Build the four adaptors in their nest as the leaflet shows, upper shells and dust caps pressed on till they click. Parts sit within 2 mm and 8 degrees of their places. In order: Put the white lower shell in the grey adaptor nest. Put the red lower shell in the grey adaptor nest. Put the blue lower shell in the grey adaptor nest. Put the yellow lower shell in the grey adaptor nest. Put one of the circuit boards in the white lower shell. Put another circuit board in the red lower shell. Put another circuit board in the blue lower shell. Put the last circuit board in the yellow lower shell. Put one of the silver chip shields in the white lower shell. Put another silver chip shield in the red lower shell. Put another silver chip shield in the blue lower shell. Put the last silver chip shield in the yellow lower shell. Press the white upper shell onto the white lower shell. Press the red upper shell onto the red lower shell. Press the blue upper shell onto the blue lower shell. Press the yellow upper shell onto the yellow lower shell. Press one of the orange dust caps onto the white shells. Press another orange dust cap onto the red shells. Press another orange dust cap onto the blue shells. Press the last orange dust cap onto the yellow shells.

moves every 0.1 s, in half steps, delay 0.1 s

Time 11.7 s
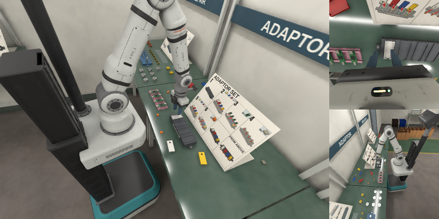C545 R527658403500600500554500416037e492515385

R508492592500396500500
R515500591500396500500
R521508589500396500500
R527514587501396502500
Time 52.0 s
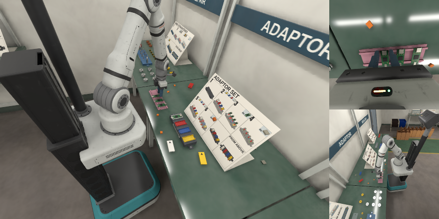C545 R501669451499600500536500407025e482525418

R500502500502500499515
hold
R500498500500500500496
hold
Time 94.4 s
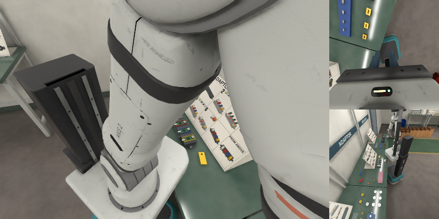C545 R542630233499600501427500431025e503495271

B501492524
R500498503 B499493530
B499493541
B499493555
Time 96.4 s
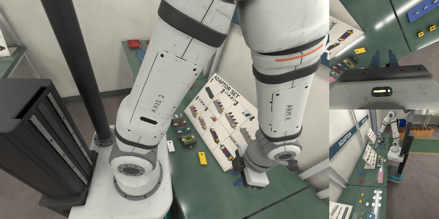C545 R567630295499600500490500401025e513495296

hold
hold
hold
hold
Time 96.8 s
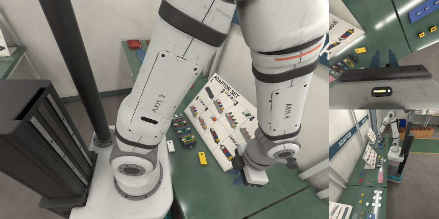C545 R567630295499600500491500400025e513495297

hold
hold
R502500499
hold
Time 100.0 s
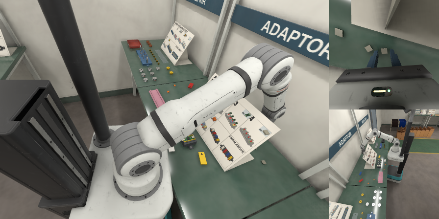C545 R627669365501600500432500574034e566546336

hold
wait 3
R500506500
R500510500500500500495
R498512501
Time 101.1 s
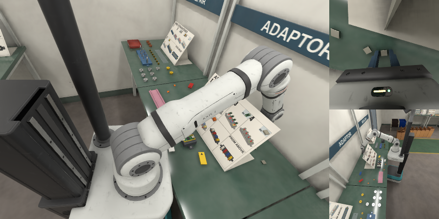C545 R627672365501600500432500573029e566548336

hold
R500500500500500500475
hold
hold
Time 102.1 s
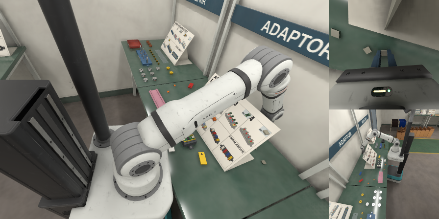C545 R627671365501600500432500573018e566547336

R500404500500496503500
R498382504500492503500
R495374504500486500500
R491372508500478500500
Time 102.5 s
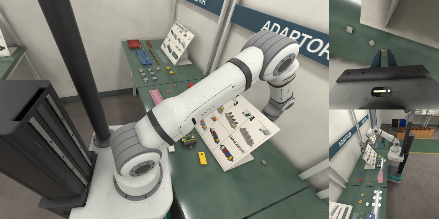C545 R627652365500600501430500571018e561537333

R488372510500472503500
R483374514500462503500
R475378517501450502500
R460382520503436503500
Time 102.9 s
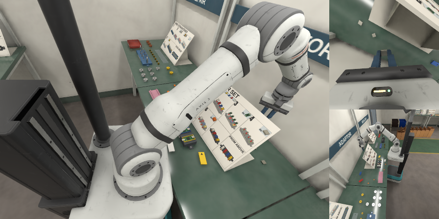C545 R624622368500600501414499551018e548521330

R444388520503428503500
R421406520503418503500
R400430520503412503500
R385462517504410502500
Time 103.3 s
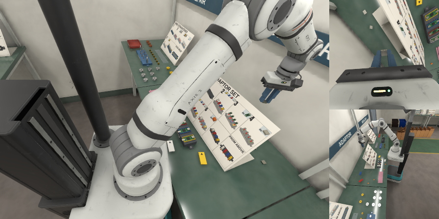C545 R613602371498600502400498507018e538512328

R376490516505414503500
R375518514505418503500
R378538515504424502500
R384554512504428502500
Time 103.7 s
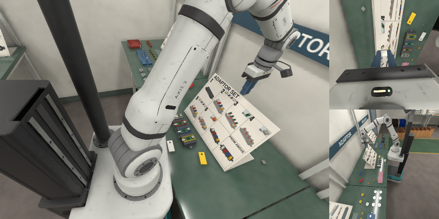C545 R584600375495600503420498440018e518500324

R389562513504430502500
R395570514506432501500
R397576517506434501500
R402582516506434501500
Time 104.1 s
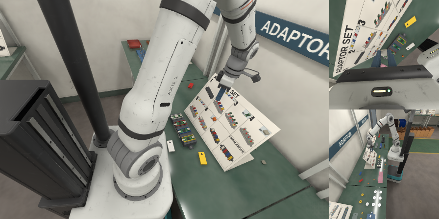C545 R564612377494600503454500411018e513499324

R409588515507436502500
R415592516507438502500
R419596515506440501500
R430602513506446501500
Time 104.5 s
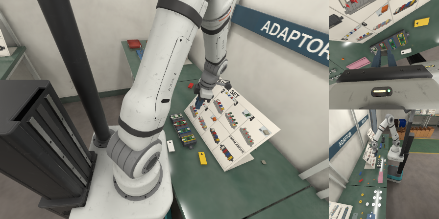C545 R545630381492600504499504400018e511501332

R445604509506458501500
R465598505503472500500
R481586505503484500500
R491562502
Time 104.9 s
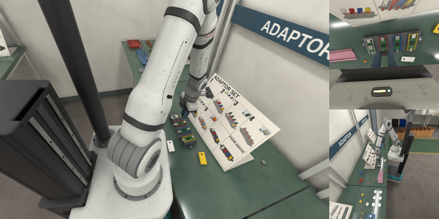C545 R533652383490599503531506405018e516509347

R497538500
R500520500
R500512500
hold
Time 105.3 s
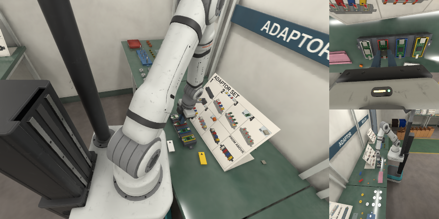C545 R532661383490599504533507406018e520516354

R500500500
hold
hold
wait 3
R500506500500498500500
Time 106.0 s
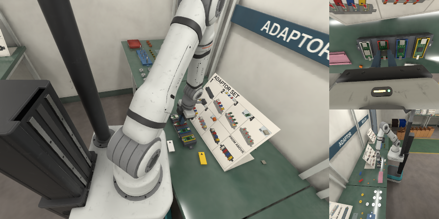C545 R532662383490599504533507406018e520516354

R500512500499498498500
R498510501
R498506501
R496502501
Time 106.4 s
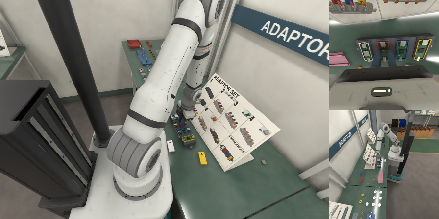C545 R532664383491600503534506406018e520517355

R494500502500502500500
R494502502496502493500
R497502500494502487500
R500502500496500488500
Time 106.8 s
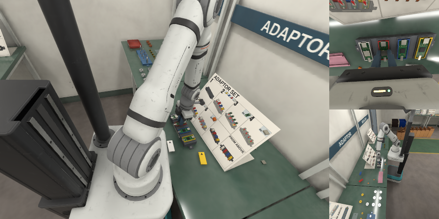C545 R531664384494600502533504406018e519517356

R502502499496500493514
R503500497497500497507
hold
hold
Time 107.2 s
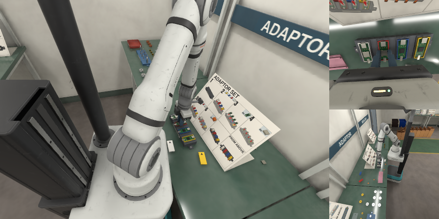C545 R531664383499600500533500406024e517517358

hold
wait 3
R500486497
R505472491500498500509
R521462465500494500500
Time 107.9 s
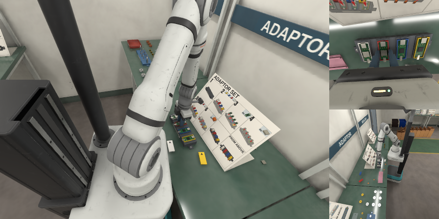C545 R531664383499600500533500406025e516517357

R539462437500492500500
R556466413500488500500
R564472401500486500500
R567476396499486498500
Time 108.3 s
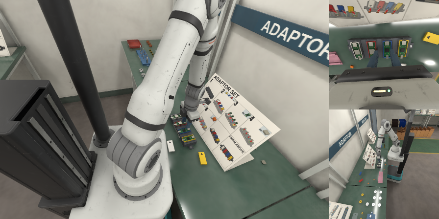C545 R539656372499600500539500408034e519510345

R569480395499484498500
R572482395499484498500
R573482397499484498500
R577482398497484500500
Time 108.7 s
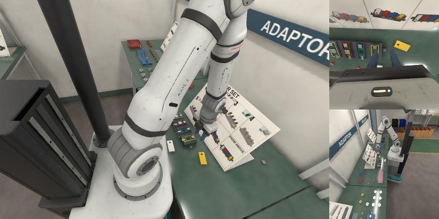C545 R553651350499600500549501413034e526506330

R580482401497484500500
R585486405499484498500
R589488407499484498500
R593490411499482498500
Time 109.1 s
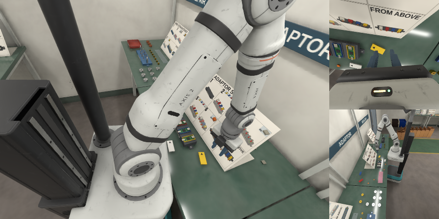C545 R569648329499600500559500419034e532505315

R596492419499482498500
R602496429497482500500
R610500439497482500500
R618506458500482500500
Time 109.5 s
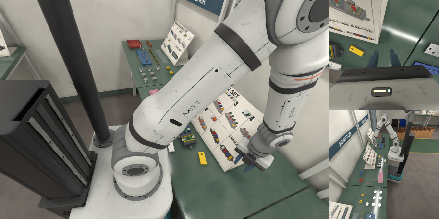C545 R592646310499600500570500428034e543510304

R623512480500482500500
R620518511499482498500
R611524538499480498500
R597528568499480498500
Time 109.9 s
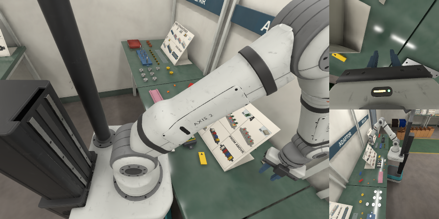C545 R614648307499600500577501437034e553519303

R581532589499480498500
R557534608500482497500
R535536616502484499500
R516538618502488499500
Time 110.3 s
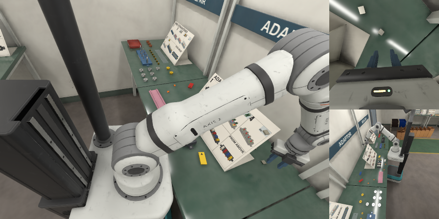C545 R631655324499600499586500449034e564532312

R505542617500492500500
R497544601
R494542578
R495536545
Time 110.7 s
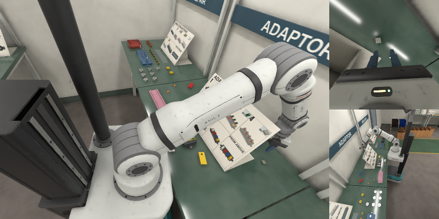C545 R633663347499600499589501454034e568543326

R496528521502500499500
R499518506
R498510501
hold
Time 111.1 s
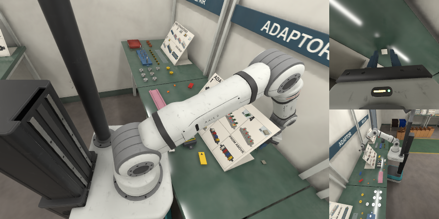C545 R633670354499600499589500454034e569547330

hold
hold
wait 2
R502504499500498500500
R502508499500498500495
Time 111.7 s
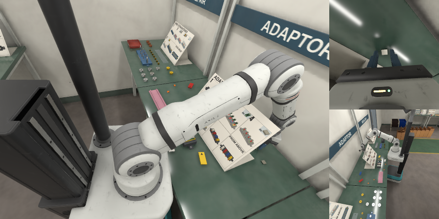C545 R633670354499600499589500454034e569548330

R502510499
R500506500
hold
hold
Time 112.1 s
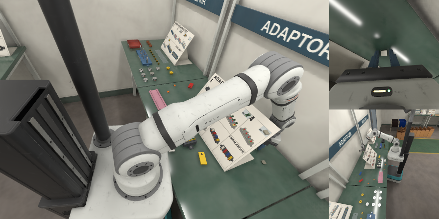C545 R633672353499600499589500455029e570549330

R499500498500500500496
hold
R500500500500500500475
hold
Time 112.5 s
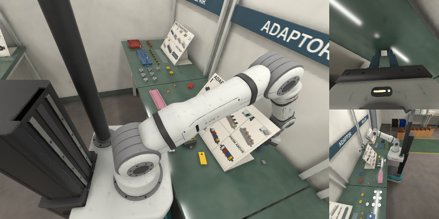C545 R633672353499600499589500455021e570549330

hold
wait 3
R499486496
R498470488
R501452460500504500500
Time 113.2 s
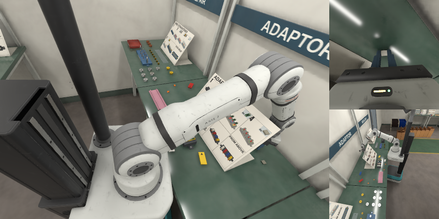C545 R633671353499600499589500455018e569548330

R504446429500510500500
R500448402501514502500
R493454387501516502500
R480458384500516503500
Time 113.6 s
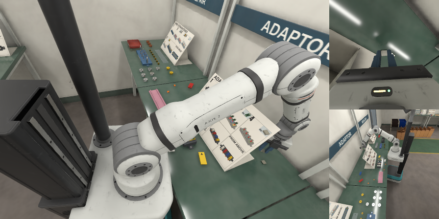C545 R633661340499600500586501450018e567539321

R467462387500516503500
R445468395500516503500
R426470406500516503500
R405472431500516503500
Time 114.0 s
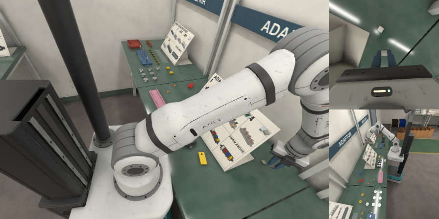C545 R626653316498600501580502440018e562528308

R389476456501516504500
R381482487499516506500
R379486513498516504500
R382494539500516503500
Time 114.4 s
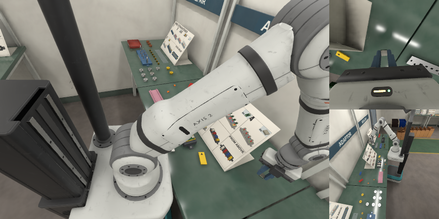C545 R604648306496600502572504431018e550515302

R389500557501516504500
R396504569501518504500
R402508580500518503500
R407510586500518503500
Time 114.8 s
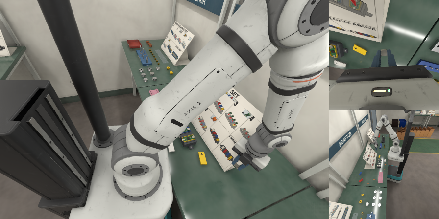C545 R580648317494600502563505422018e539508308

R413512592501518504500
R418514595503518503500
R420516599501516502500
R423518602500516503500
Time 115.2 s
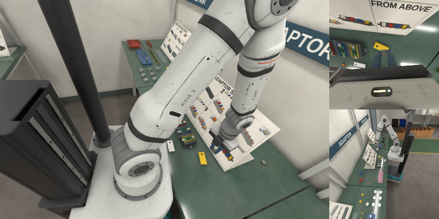C545 R562650335493600502552506415018e532506319

R424520603501518504500
R427520601503518503500
R432520597503516503500
R445524584501512504500
